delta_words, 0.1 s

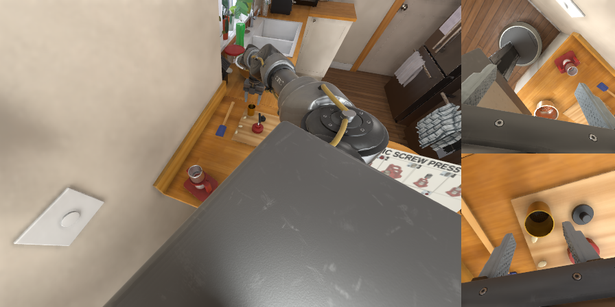R 130 607 766, 0 100 0, 93 -1 -38, 66. L -253 117 34, 0 100 0, -11 0 99, 110. Base. Head -49 57. Camera 1628, 0 84 54, 100 0 0

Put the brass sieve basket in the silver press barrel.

R right 2 down 27 near 1 tipaway 0 L right 0 B500500500 E501500
